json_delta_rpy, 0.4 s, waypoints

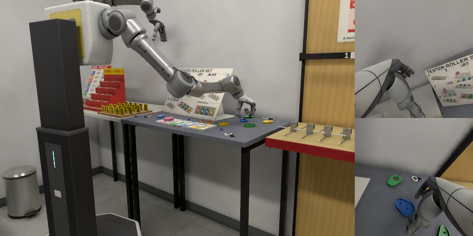R 599 -652 879, 13 13 -98, 69 -72 0, 30, tips 14 19 122, 16 82 124, 7 47 80, -11 43 71. L 674 -41 1348, 0 0 -100, -100 0 0, 104, tips 9 10 133, 25 -112 135, 6 -113 135, -11 -113 131. Base. Camera -953 -1141 1196, 84 51 -19, 51 -86 -3

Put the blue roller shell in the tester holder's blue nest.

{"right": {"position": {"x": 8.7, "y": 10.1, "z": -16.3}, "rotation": {"roll": 0.0, "pitch": 0.0, "yaw": -0.8}, "thumb": {"thumb_x": -0.2, "thumb_y": 0.0, "thumb_z": 0.0}, "index": {"index_x": 0.1, "index_y": 0.6, "index_z": 0.0}, "middle": {"middle_x": 0.0, "middle_y": 0.1, "middle_z": -0.2}, "ring": {"ring_x": 0.0, "ring_y": 0.0, "ring_z": -0.6}}, "left": {"position": {"x": 0.3, "y": -0.5, "z": -0.3}, "rotation": {"roll": -0.1, "pitch": 0.0, "yaw": 0.0}}}
